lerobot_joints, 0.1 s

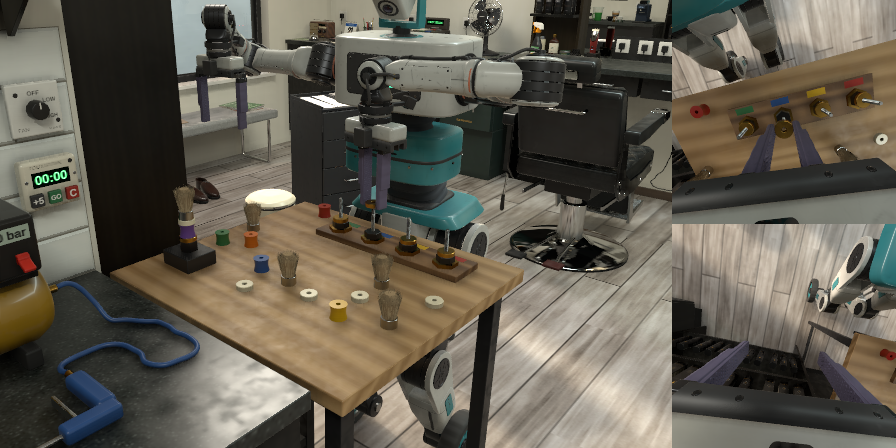R joints 115 100 -86 129 -74 115 -147, 256 -422 180, 0 0 -100, 0 100 0, 128. L joints 102 38 -94 122 100 -88 74, 353 122 103, 0 0 -100, 17 98 0, 33. Torso joints 354. Base. Camera 1379 803 542, -74 -56 -37, -61 80 0
{"right_j1.pos": 115.4, "right_j2.pos": 99.9, "right_j3.pos": -85.6, "right_j4.pos": 128.9, "right_j5.pos": -73.9, "right_j6.pos": 115.4, "right_j7.pos": -147.5, "right_grip.pos": 100, "left_j1.pos": 101.9, "left_j2.pos": 38.2, "left_j3.pos": -94.1, "left_j4.pos": 122.4, "left_j5.pos": 99.7, "left_j6.pos": -87.9, "left_j7.pos": 73.7, "left_grip.pos": 26, "t1.pos": 354.0, "forward.pos": 0.0, "left.pos": 0.0, "turn_left.pos": 0.0}

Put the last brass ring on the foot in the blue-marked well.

{"right_j1.pos": 115.4, "right_j2.pos": 99.9, "right_j3.pos": -85.6, "right_j4.pos": 128.9, "right_j5.pos": -73.9, "right_j6.pos": 115.4, "right_j7.pos": -147.5, "right_grip.pos": 100, "left_j1.pos": 101.6, "left_j2.pos": 38.4, "left_j3.pos": -94.3, "left_j4.pos": 122.7, "left_j5.pos": 99.2, "left_j6.pos": -87.7, "left_j7.pos": 73.8, "left_grip.pos": 18, "t1.pos": 354.0, "forward.pos": 0.0, "left.pos": 0.0, "turn_left.pos": 0.0}
